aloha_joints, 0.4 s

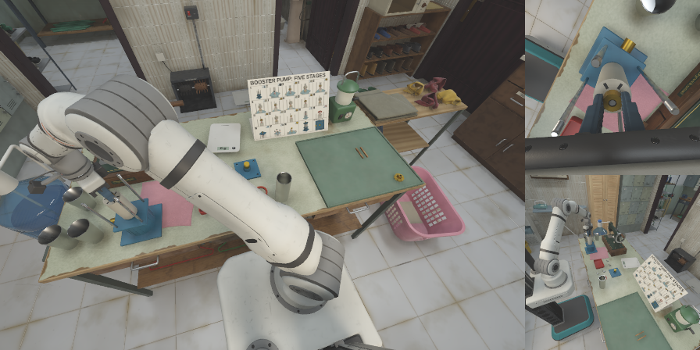R joints -52 42 80 0 58 -73, 451 494 238, 0 0 -100, 82 58 0, 22. Torso joints 580. Base. Camera -7 128 802, 56 -17 -81, -30 -96 0
[-0.902, 0.731, 1.391, -0.001, 1.018, -1.282, 0.20, 0.580, 0.000, 0.000, 0.000]

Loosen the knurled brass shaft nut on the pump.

[-0.902, 0.732, 1.391, 0.000, 1.016, -2.139, 0.00, 0.580, 0.000, 0.000, 0.000]
